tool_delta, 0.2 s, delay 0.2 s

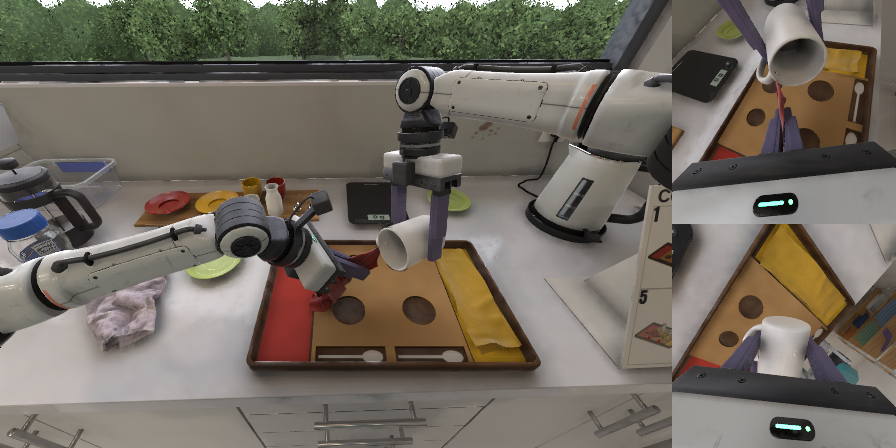R 149 339 359, 8 96 -28, 50 -28 -82, 76. L 47 392 340, 64 70 33, 46 1 -89, 4. Base. Head -3 39. Camera 465, 0 63 78, 100 0 0

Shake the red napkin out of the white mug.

R523502490502504509461 L477507497500495499497 B500500500
